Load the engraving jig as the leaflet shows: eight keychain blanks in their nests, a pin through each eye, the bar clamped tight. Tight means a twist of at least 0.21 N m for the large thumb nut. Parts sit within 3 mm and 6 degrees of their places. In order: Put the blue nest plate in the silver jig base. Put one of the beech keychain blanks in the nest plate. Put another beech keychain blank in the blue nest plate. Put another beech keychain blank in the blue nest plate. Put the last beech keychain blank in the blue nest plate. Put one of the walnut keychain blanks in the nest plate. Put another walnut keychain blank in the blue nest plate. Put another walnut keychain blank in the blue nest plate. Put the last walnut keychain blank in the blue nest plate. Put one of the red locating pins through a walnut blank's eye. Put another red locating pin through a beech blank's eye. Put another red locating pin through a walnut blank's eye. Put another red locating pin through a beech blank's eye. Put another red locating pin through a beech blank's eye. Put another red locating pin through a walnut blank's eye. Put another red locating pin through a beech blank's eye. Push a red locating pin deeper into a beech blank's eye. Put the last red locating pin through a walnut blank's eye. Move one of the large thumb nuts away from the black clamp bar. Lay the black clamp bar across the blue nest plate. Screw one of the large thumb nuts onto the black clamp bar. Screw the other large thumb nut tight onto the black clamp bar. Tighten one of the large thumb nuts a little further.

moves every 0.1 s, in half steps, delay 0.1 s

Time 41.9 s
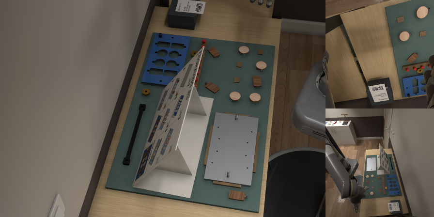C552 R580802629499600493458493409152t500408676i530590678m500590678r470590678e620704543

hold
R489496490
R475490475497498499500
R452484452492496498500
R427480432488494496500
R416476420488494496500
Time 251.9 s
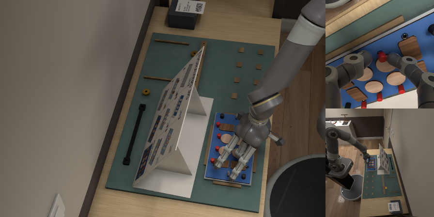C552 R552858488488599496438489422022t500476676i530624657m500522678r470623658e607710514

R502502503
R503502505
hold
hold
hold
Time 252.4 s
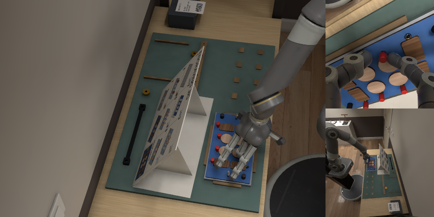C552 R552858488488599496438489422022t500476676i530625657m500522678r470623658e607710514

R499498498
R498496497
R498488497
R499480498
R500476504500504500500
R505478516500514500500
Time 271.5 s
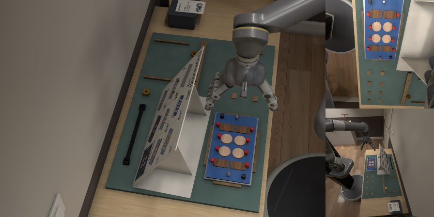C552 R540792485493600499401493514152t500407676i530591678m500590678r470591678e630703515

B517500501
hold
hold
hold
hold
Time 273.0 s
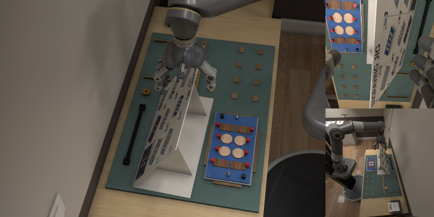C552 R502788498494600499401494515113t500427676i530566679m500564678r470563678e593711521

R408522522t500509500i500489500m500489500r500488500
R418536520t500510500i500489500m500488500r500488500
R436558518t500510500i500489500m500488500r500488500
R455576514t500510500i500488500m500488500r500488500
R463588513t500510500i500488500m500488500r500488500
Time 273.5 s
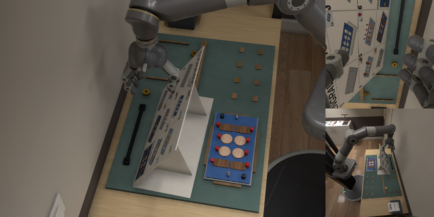C552 R475797506494600499401495515081t500441676i530548679m500545678r470543678e571726522

R467592511t500510500i500488500m500488500r500488500
R467592511t500511500i500487500m500487500r500488500
R469590510t500512500i500487500m500494500r500495500
R469588507t500512500i500494500m500494500r500495500
R472586508t500513500i500495500
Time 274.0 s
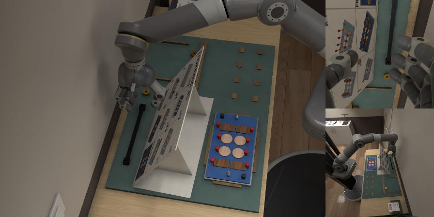C552 R465822510494600499401494515049t500456677i530529679m500528678r470526678e560737523

R478580506t500513500
R484572505t500503499i500497499m500497499r500498499
R489564502t500509497i500494498m500494498r500495498
R494558501t500503499i500499500m500499500r500499500
R495554503t500509498i500497499m500497499r500497499
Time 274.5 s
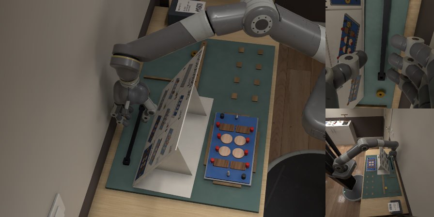C552 R460841511494600499401494515032t500468676i530524678m500524678r470523678e552748524

R494550506t500512497i500495499m500495499r500495499
R496538505t500499500i500501500m500502500r500502500
R498522504t500498502i500504501m500504501r500504501
R500510500
R500502500r500502501
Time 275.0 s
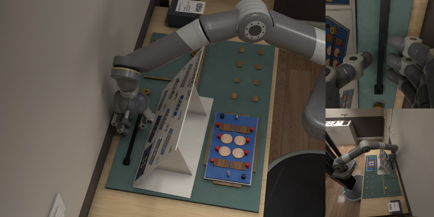C552 R458855512493600499401494515023t500476674i530521677m500522677r470522677e548753525

hold
hold
R498514501499500498500
R497528502
R497536502501500497500
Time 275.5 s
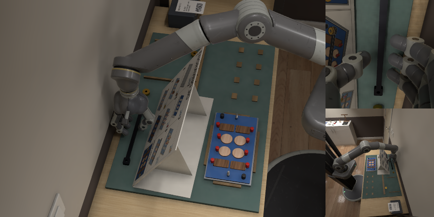C552 R458856512494600499401494515026t500474676i530524678m500523678r470524678e548754525

R497532502501500497500
R497522499
R500514500
R500506500
hold
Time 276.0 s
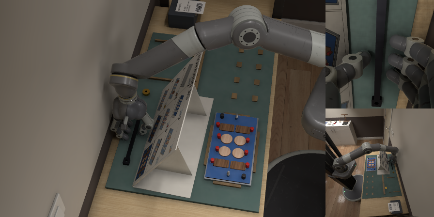C552 R457863513495600499401495515026t500474676i530523678m500523678r470523678e545759524

hold
Rt500504500i500497501m500497501r500497501
Rt500505500i500496501m500496501r500496501
Rt500505500i500496500m500496500r500495500
R504504500t500505500i500494500m500494500r500494500
R504502500t500505500i500494500m500494500r500494500
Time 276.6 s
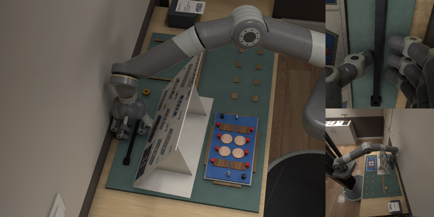C552 R456863513495600499401495515019t500478676i530521678m500521678r470521679e545759524

R503500498t500505500m500494500r500494500
R502498499t500505500i500493500m500494500r500494500
R502494499t500500499i500493500m500494500r500494500
R503492501i500494499m500499499r500499499
Rt500503499i500498499m500498499r500497499
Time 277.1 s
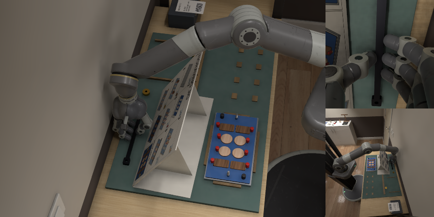C552 R457862513495600499401495515007t500483676i530513679m500513679r470513679e545759524

Rt500507498i500498498m500497498r500497498
Rm500497499r500497499
R500500500t500504499
Rm500499500
R499500498500500504500t500497500i500503500m500503500r500503500
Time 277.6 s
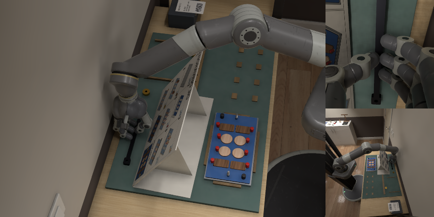C552 R457862513495600499401496515000t500488674i530510677m500510677r470509677e546758524

R499500494501500509500t500491501i500509501m500509501r500509501
R500500496501500509500t500487502i500513501m500513501r500514501
R500502500501500509500t500488502i500511501m500511501
R501504502t500493501
R501506502
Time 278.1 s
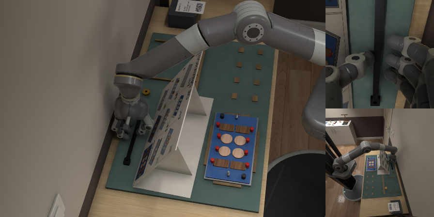C552 R457862512489599500402489515020t500478676i530521678m500521678r470521678e548754525

hold
R500500500
hold
Rt500499500
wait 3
R500500500500500496500
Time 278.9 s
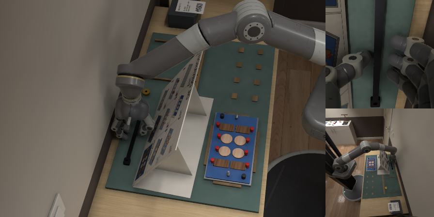C552 R457863512488599500402489515026t500474676i530524678m500524679r470523678e548754525

R501502502498500489500t500499500
R501504502498500489500
R501504502499500494500
hold
R500504500
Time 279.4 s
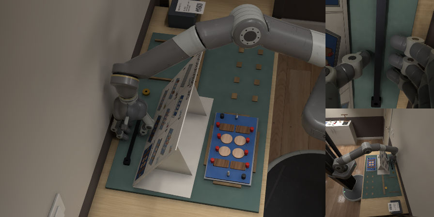C552 R457863512495600499401495515027t500474676i530524678m500524678r470524678e546758525

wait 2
Rt500504500i500496500m500496500r500496500
Rt500505500i500495500m500495500r500495500
Rt500505500i500495500m500495500r500495500
Rt500505500i500495500m500494500r500495500
Rt500505500i500495500m500494499r500495500
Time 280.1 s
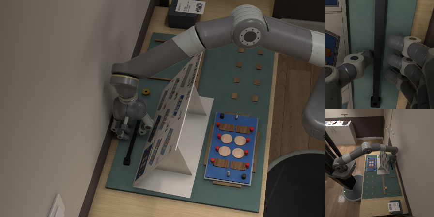C552 R457863512494600499401495515021t500478676i530519678m500522679r470519678e546758525

Rt500505500i500495500m500493499r500495500
Rt500500499i500495500m500493499r500495500
Rt500499500i500495500m500494500r500495500
Ri500495500m500495500r500495500
Ri500500499m500495500r500494500
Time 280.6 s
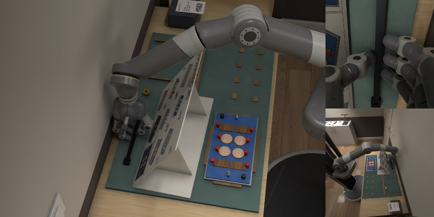C552 R457863512495600499401495515011t500481676i530513679m500515678r470513678e546758525

Rm500494500r500494499
Rm500494500r500498499
Rt500504499i500496500m500499499r500496498
Rt500508497i500494499m500498498r500496498
Rt500511496i500493498m500496497r500495498
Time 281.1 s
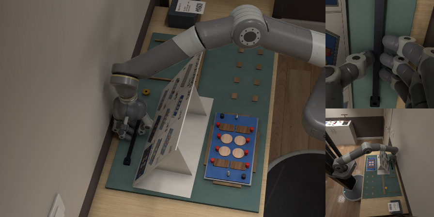C552 R457863512494600499401495515007t500480676i530512678m500510679r470511679e545758524

Ri500495498
Rt500507497i500496498m500497498
Rt500504499i500498499m500498499r500497499
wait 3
R502502499
hold
R502500499
R502498499
R502496499
R500494500
R500492500i500496499
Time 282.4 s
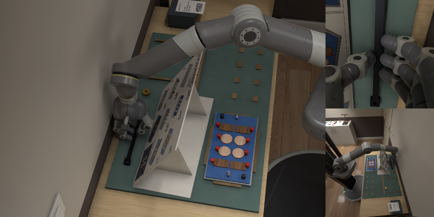C552 R457862512495600499401495515005t500482676i530510678m500510677r470510678e546758524

R500494500r500497499
R500494500t500502499m500499500r500497499
Rt500503499i500499500m500498500
R500500500t500501501i500500501m500499501r500499501
Rt500502501i500500501m500498501
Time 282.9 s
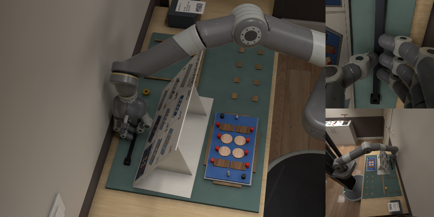C552 R457861512495600499401495515000t500486674i530507677m500508677r470506677e546757524

Rt500502501
Rt500504501
hold
Rt500500499
Rt500498499i500502500m500500499r500502499
R503502501t500493500i500509501m500507500r500509500
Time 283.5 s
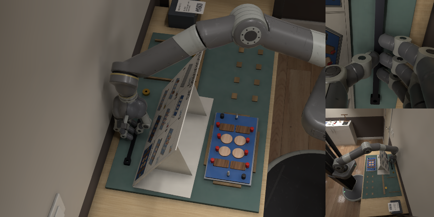C552 R457861512495600499401495515000t500487676i530507678m500508679r470506678e546758524

R503504501t500489500i500515500m500509499r500515500
R503504501t500489500i500514500m500514500r500515500
R501506502
R500508500
R500508500
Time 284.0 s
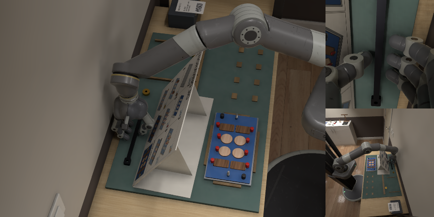C552 R458862512495600499401495515021t500476676i530522678m500521678r470522678e546758525

R500506500
hold
hold
Rt500505500i500496500m500496500r500496500
hold
Rt500505500i500496500m500496500
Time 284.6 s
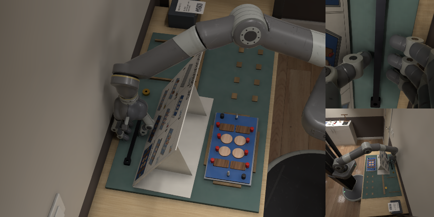C552 R457863512494600499401495515022t500476676i530522678m500522678r470522678e546758525

Rt500505500i500496500m500495500r500496500
Rt500505500i500496500m500495500r500496500
Rt500499500i500496500m500494500r500496500
Rt500499500i500495500m500494499r500496500
Ri500496500m500493499r500496500
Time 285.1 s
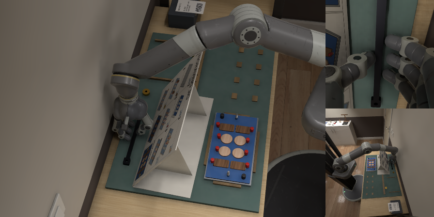C552 R457863512494600499401494515016t500481676i530516678m500520679r470516678e546758525

Ri500495500m500493499r500496500
Ri500499500r500496500
Ri500501500m500494500r500496500
Ri500501500m500495500r500501500
Rm500495500
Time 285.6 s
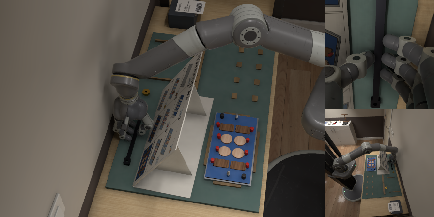C552 R457863512494600499401495515009t500480676i530513678m500512679r470512678e546758525

Rt500505498i500497499m500498499r500498499
Rt500513495i500493498m500493497r500492498
Rt500521491i500489496m500489495r500488496
Ri500489496m500488495
Rt500516493i500490496
R502506499t500512495i500492497m500491496r500491496
Rt500508497i500494497m500493497r500493497
Rt500505498i500496498m500495498r500495498
Rt500501500i500498499m500497499r500497499
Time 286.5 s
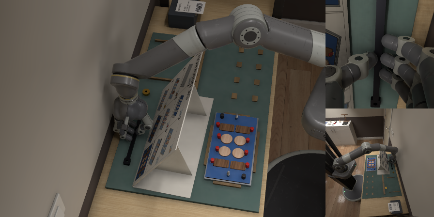C552 R457863512495600499401495515005t500483675i530512678m500511678r470511678e546758524

R502504499
R502502499
R502500499
R502498499
R503496501m500497499
R503494501
R502492499
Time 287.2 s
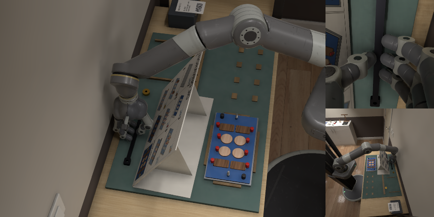C552 R457862512495600499401495515005t500483675i530511677m500511678r470510678e546758524

R500490500t500503499i500499500
Rr500499500
R500500500t500503499i500499500m500499500r500499500
Rt500503499i500498500m500498499r500498500
Rt500504499m500498499
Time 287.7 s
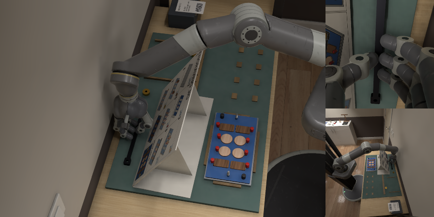C552 R458861512495600499401495515000t500486674i530509677m500509677r470508677e546757524

Ri500498499m500497499r500498499
Rt500504498i500498499m500497499r500498499
Rt500505498i500498499m500496499r500498499
R503494517t500501499i500502500m500500499r500502500
R507486542t500491502i500512502m500510501r500511502
R511482568t500482502i500518502m500513500r500521502
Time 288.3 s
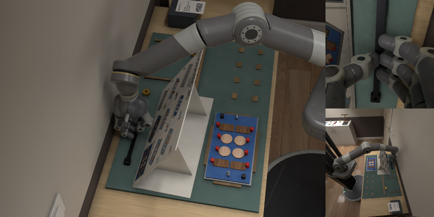C552 R458861513495600499401495515000t500489673i530507676m500509677r470506676e546756525

R515484585t500481502i500518501m500518501r500520501
R516490594i500513500m500514500
R519496596i500507500
R523500599m500504500
R521502600t500499500r500501500
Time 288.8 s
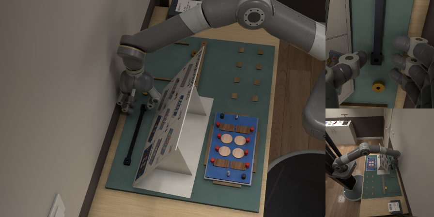C552 R463858539495600498401495515036t500469676i530528678m500529678r470528678e551751536

R519500592
R517500577
R511500548
hold
R501500502
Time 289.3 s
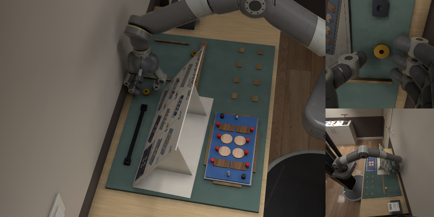C552 R467858559495600498401495515037t500468676i530529678m500529678r470529678e554750547

hold
R500500500
R499510498
R495522496
R496526498
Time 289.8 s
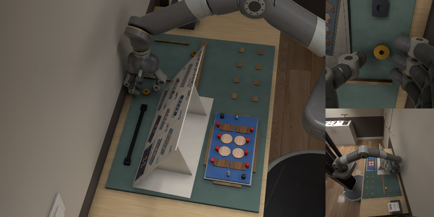C552 R467859558495600498401495515038t500468676i530529678m500529678r470529678e554750547

R499520498
R502510499501500502500
R502504499
hold
hold
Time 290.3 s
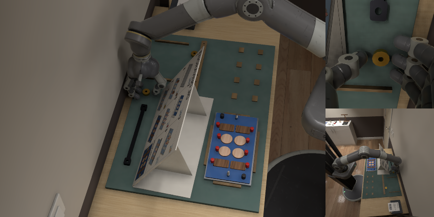C552 R466863558494600499401495515037t500468676i530529678m500529678r470529678e552752547

Rt500501500i500499500m500499500r500499500
Rt500505500i500496500m500496500r500495500
hold
Rt500505500i500496500m500496500r500495500
Rt500505500i500496500m500496500r500495500
Rt500505500i500496500m500496500r500495500
Rt500505500i500496500m500496500r500495500
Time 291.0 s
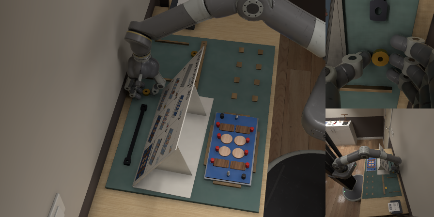C552 R466863558494600499401495515027t500474676i530524678m500525678r470523678e552752547

Rt500499500i500496500m500501500r500495500
Rt500499500i500496500r500495500
Ri500496500r500495500
Ri500496500r500495500
Ri500496500r500495500
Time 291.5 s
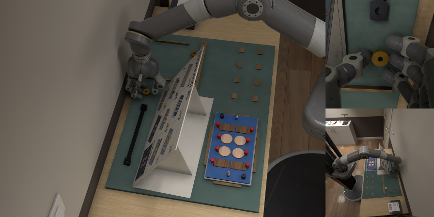C552 R466863558494600499401495515027t500475676i530518678m500525678r470515678e552752547

Ri500496500r500495500
Ri500496500r500495500
Ri500496500r500495500
Ri500495500r500497500
Ri500495500
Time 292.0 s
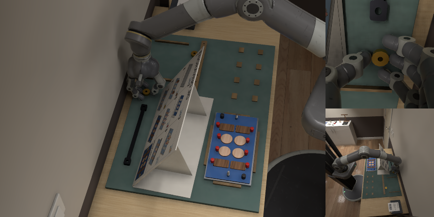C552 R466863558494600499401495515027t500475676i530512678m500525678r470508678e552752547

Rt500501500i500499500
Rt500505498i500500499m500498499r500498499
Rt500510497i500498498m500495499r500495498
Rt500512496i500496498m500494499r500494498
Rm500493498r500496498
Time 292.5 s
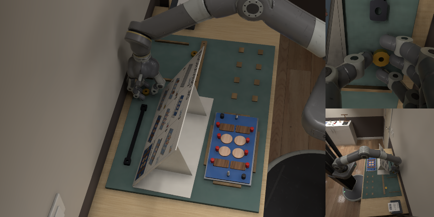C552 R466863558494600499401495515024t500478675i530508677m500525678r470504677e552752547

Rm500491498r500497499
Rt500507498i500498500m500489497
hold
Rr500499500
hold
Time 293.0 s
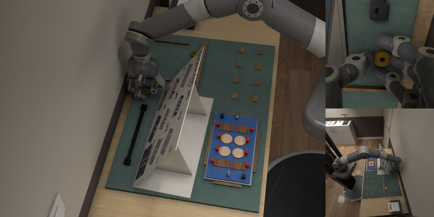C552 R466863558494600499401495515023t500480675i530504676m500526678r470500676e552752547

R498498501i500499500r500499500
R498494501
R501490502
R502486503
R506482510
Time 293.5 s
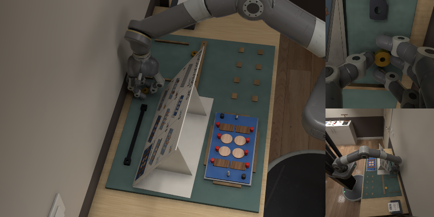C552 R466861558494600499401495515023t500480675i530504676m500526678r470499676e553752546

R510476517
R523478537t500507498m500488497
R539490563499500498500
R549500580
R553502582
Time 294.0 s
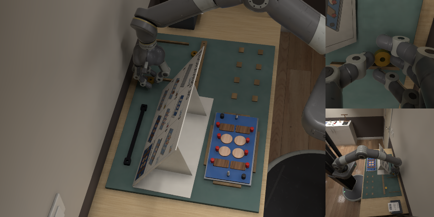C552 R473857569495600499401495515022t500480675i530504676m500526679r470499676e557747550

R557500577
R562502574
R560506566502500499500
R552510557
R533516538
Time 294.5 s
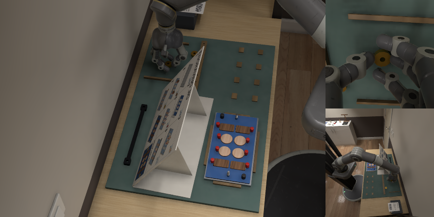C552 R489859589495600499401495515022t500480675i530504676m500526679r470499676e566741560

R514522519i500499500m500487496r500499500
R506520506
R503512501
R502506499
R500504500
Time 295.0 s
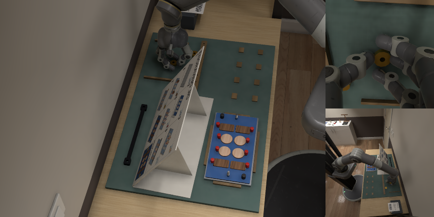C552 R493863593495600499401495515022t500480675i530503676m500526679r470498676e567742563

hold
hold
Rt500505499m500492498
R502502499t500501500m500498500
R502500499t500499500i500501500m500501500r500501500
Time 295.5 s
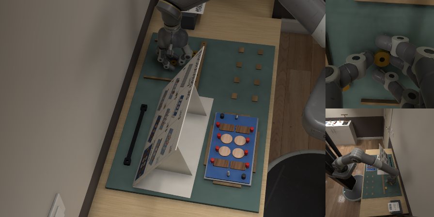C552 R492863593495600499401495515023t500480676i530503676m500526678r470498676e567742563

R500498500t500498499i500503500m500502500r500503500
R500494500t500497499i500504500m500503500r500504500
R500488500t500495500i500508501m500505500r500508501
R498480497t500488500i500516501m500511499r500518501e509492504
R494476490t500491500i500517501m500507499r500525502e507492500
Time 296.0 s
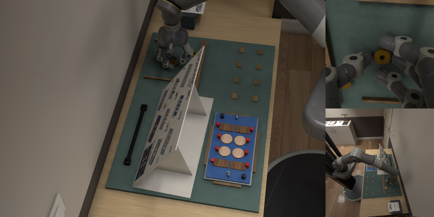C552 R493861593495600499401495515032t500475675i530509676m500531679r470504676e568741563

R476482473t500495501i500517502m500502500r500521502e492500486
R455488450i500511501m500496500r500513501
R440496436m500494500
R435498432i500503500m500495500
R439500425
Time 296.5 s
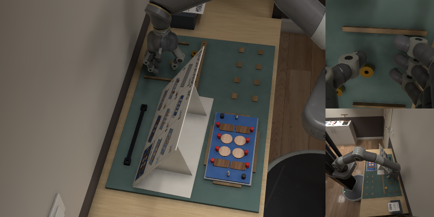C552 R483857583495600499401495515041t500468676i530528678m500533678r470528678e564742559

R446500416
R452500410m500499500
R455502408
R463506405
R473508404
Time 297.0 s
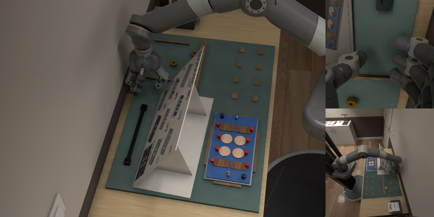C552 R468858560496600499401496515038t500468676i530529678m500530678r470529678e555749547

R479506400
R478504403
R480504414
R483502431
R490500461
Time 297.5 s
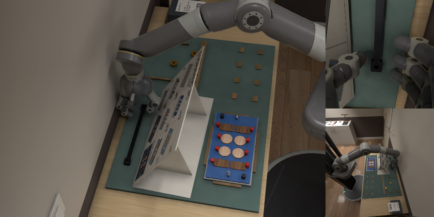C552 R461859532495600500401495515038t500468676i530529678m500529678r470529678e549752534

hold
R500500500
hold
hold
hold
